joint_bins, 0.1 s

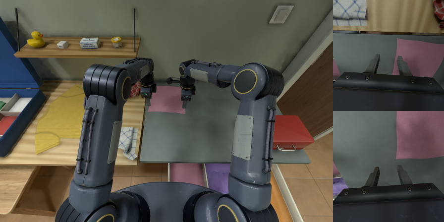R joints -10 53 6 70 -27 65 -59, 579 -99 933, 0 0 -100, 100 -7 0, 46. L joints -27 58 -27 65 3 64 95, 594 97 934, 0 0 -100, 100 -7 0, 45. Torso joints 529. Base. Head 0 52. Camera 49 0 1536, 61 0 -79, 0 -100 0

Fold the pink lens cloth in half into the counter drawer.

129 132 128 124 128 128 127 108 130 132 129 123 129 128 128 105 128 128 128 128 128 128
